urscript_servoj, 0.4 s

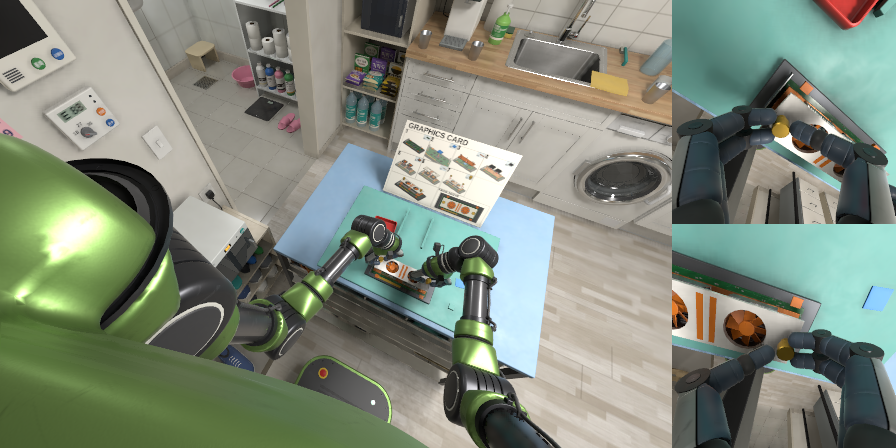R joints -8 14 74 39 -98 77, 518 -89 76, 0 0 -100, 40 -92 0, 13, tips 0 -18 128, 12 13 131, -12 13 130. L joints -13 5 86 29 -63 130, 521 76 74, -1 1 -100, 56 -83 -1, 13, tips 0 14 129, 12 -16 129, -12 -16 130. Torso joints 825. Base. Camera 96 32 956, 47 24 -85, 46 -89 0
servoj([-0.1462, 0.2454, 1.2844, 0.6722, -1.7038, 1.3417]) # right
rq_move(228) # right
set_thumb([0.000, -0.018, 0.128]) # right
set_index([0.012, 0.013, 0.131]) # right
set_middle([-0.012, 0.013, 0.130]) # right
servoj([-0.2214, 0.0792, 1.4953, 0.5060, -1.0917, 2.2619]) # left
rq_move(228) # left
set_thumb([0.000, 0.014, 0.129]) # left
set_index([0.012, -0.016, 0.129]) # left
set_middle([-0.012, -0.016, 0.130]) # left
set_torso([0.825])
set_base([0.000, 0.000, 0.0000])

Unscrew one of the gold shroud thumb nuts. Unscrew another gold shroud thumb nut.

servoj([-0.1933, 0.0560, 1.5257, 0.4926, -1.0653, 2.3126]) # right
rq_move(232) # right
set_thumb([0.000, -0.016, 0.128]) # right
set_index([0.012, 0.012, 0.130]) # right
set_middle([-0.012, 0.012, 0.130]) # right
servoj([-0.1756, 0.2673, 1.2502, 0.6699, -1.7143, 1.3066]) # left
rq_move(225) # left
set_thumb([0.000, 0.017, 0.129]) # left
set_index([0.012, -0.015, 0.129]) # left
set_middle([-0.012, -0.016, 0.131]) # left
set_base([0.000, 0.000, 0.0002])
